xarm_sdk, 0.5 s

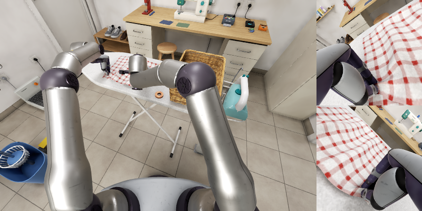R 629 84 896, 3 0 -100, 99 -11 3, 1, tips 17 36 135, 22 51 137, 5 56 133, -12 54 134. L 741 323 897, 4 -1 -100, -99 12 -4, 0, tips 17 -33 136, 22 -48 136, 6 -48 136, -12 -53 134. Camera 44 -1 1436, 61 0 -79, -1 -100 0
right.set_servo_cartesian([628.9, 84.2, 896.0, 178.2, -0.1, 83.6])
right.set_gripper_position(4)
right.move_thumb(16.9, 36.4, 135.0)
right.move_index(22.4, 51.0, 136.7)
right.move_middle(5.5, 55.9, 133.2)
right.move_ring(-12.0, 54.0, 134.0)
left.set_servo_cartesian([741.1, 323.1, 897.4, -177.8, -0.2, -96.8])
left.set_gripper_position(0)
left.move_thumb(16.8, -32.7, 135.6)
left.move_index(22.1, -48.0, 135.5)
left.move_middle(5.5, -48.0, 135.7)
left.move_ring(-11.9, -53.0, 134.0)

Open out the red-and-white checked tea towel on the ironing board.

right.set_servo_cartesian([627.7, 84.3, 926.5, 175.9, 0.0, 83.5])
right.set_gripper_position(0)
right.move_thumb(20.9, 72.4, 119.0)
right.move_index(20.2, 29.2, 124.9)
right.move_middle(5.5, 51.9, 132.4)
right.move_ring(-11.5, 53.0, 133.6)
left.set_servo_cartesian([738.3, 324.1, 927.6, -175.8, 0.1, -96.8])
left.move_thumb(20.8, -69.9, 119.5)
left.move_index(20.3, -29.3, 125.0)
left.move_middle(5.5, -39.7, 130.5)
left.move_ring(-12.5, -53.5, 134.0)
